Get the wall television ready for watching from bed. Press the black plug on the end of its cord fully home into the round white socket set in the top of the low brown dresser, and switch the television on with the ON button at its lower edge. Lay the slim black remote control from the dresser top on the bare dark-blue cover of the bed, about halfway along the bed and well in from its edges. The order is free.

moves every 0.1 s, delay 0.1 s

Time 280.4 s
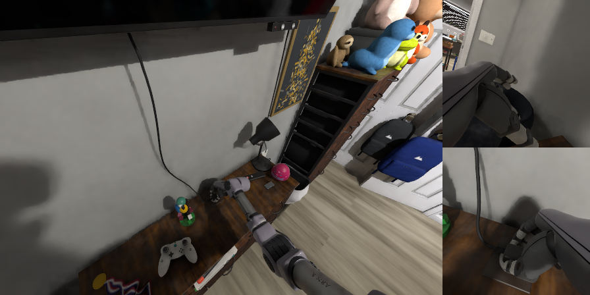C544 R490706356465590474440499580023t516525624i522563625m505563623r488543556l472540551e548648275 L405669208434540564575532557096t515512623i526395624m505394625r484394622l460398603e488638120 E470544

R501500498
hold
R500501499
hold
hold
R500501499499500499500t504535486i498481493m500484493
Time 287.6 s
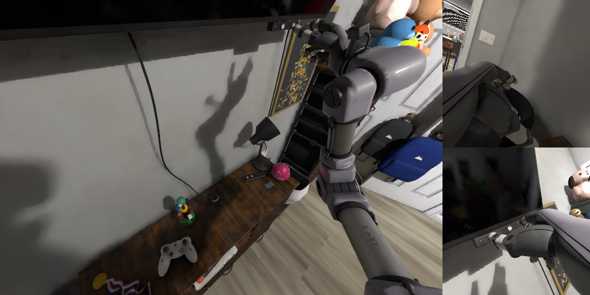C544 R553522371432527568554454571050t570558607i528623615m505623623r488559611l472543587e588602309 L405669208434540564575532557096t515512623i526395624m505394625r484394622l460398603e488638120 E470544

Rt489518488m500510491r496535484l491544486
Rt493504499i500501498m500502498r499507493l497512492
Rt496494508i499491507m500463518r502481512l500499501
Rt489488514i498484513m500409507r506433513l507467514
Rt482482515i498480515m500399462r508404478l515429499
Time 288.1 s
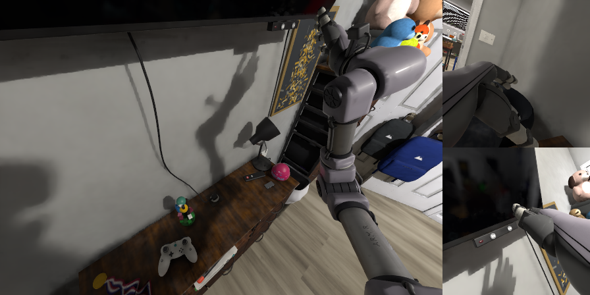C544 R553522371432527568554454571024t558599579i529636604m505639614r481634607l457616591e588602309 L405669208434540564575532557096t515512623i526395624m505394625r484394622l460398603e488638120 E470544

Rt479484510i498480512m500436442r506425445l515426467
Rt486491504r502469445l508456454
Rt494495502l501490467
Rt497497502m500500493r500501492l500500487
Rm500501495r500501497l500500495
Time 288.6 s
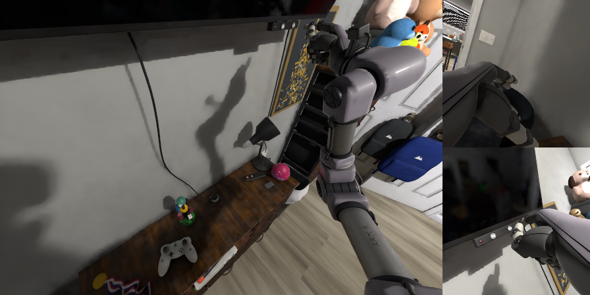C544 R553522371432527568554454571000t535580594i527611621m505539569r489537562l473536560e588602309 L405669208434540564575532557096t515512623i526395624m505394625r484394622l460398603e488638120 E470544

R499500504t498499500l500500497
R498501510r500500499
R494501513t500500499
R491501514
R490500512
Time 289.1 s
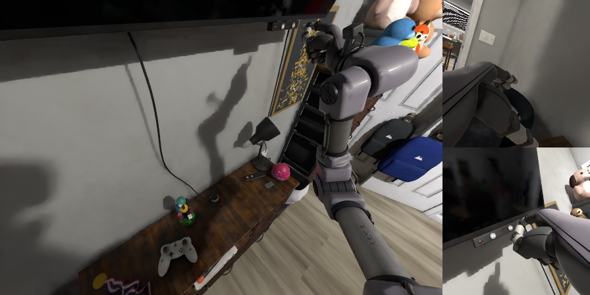C544 R552523375432527568553454571000t532578595i527611621m505540564r489538559l473536554e585602310 L405669208434540564575532557096t515512623i526395624m505394625r484394622l460398603e488638120 E470544

R492500510
R494501508
R496500507
R496500505
R496501505
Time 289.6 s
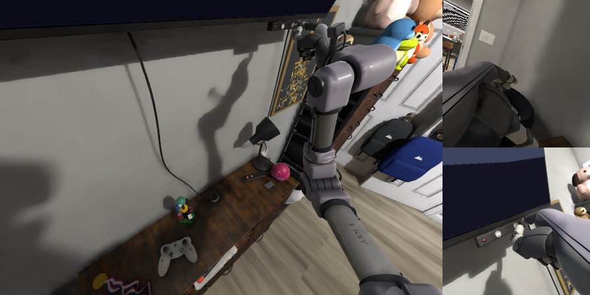C544 R549523379433527569554454571000t533578594i526610621m505540564r489537559l473536554e576602312 L405669208434540564575532557096t515512623i526395624m505394625r484394622l460398603e488638120 E470544

R496501505
hold
R499501501
R502501496
R508500489i500502500
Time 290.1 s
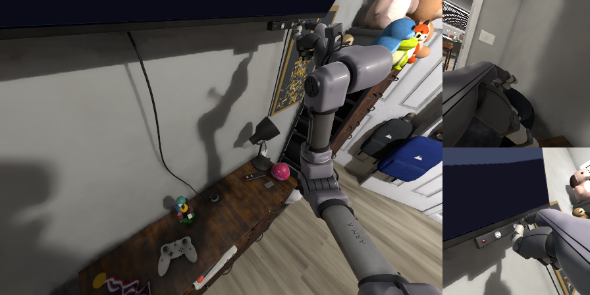C544 R549523380433526570555454570000t533578594i526609621m505540564r489537559l473536554e575603312 L405669208434540564575532557096t515512623i526395624m505394625r484394622l460398603e488638120 E470544

R514500483
R517500479i500499500
R517500478i500499500
R512499484
R504499493
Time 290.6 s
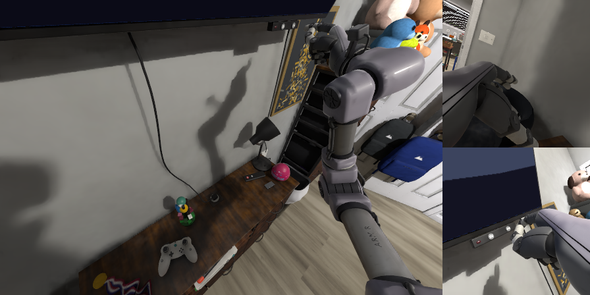C544 R555523371433527569554454571000t533578594i526610621m505540564r489537559l473536554e593602307 L405669208435540564576532557096t515512623i526395624m505394625r484394622l460398603e488638120 E470544

hold
hold
hold
Rt500496505i500499500
Rt498478520i500498502m500500503r500500501
